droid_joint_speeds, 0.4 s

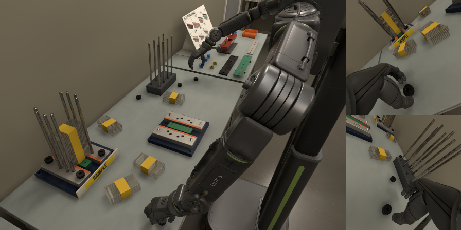R joints 52 65 -84 90 87 -25 -22, 496 -308 87, 0 0 -100, 78 63 0, 45, tips 13 11 105, 17 69 105, 3 69 105, -11 69 102, -23 71 91. L joints 78 89 -148 87 99 17 0, 282 564 27, 0 0 -100, -99 -15 0, 39, tips 13 -14 104, 19 -66 105, 5 -66 105, -8 -34 55, -18 -33 50. Torso joints 905. Base. Camera 103 882 691, 33 -72 -61, -91 -42 1

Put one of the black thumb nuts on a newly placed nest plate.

[0.06, 0.00, -0.09, 0.00, 0.03, 0.03, 0.00, 0.44, 0.000, 0.000, 0.000, 0.000, 0.000, 0.000, 0.000, 0.000, 0.000, 0.000, 0.000, 0.000, 0.000, 0.000, 0.000, -0.30, -0.08, 0.21, -0.06, 0.02, 0.08, 0.05, 0.48, 0.000, 0.013, 0.003, 0.002, -0.006, 0.003, 0.000, -0.009, 0.002, 0.000, 0.000, 0.000, 0.000, 0.000, 0.000, 0.002, 0.000, 0.000, 0.000]
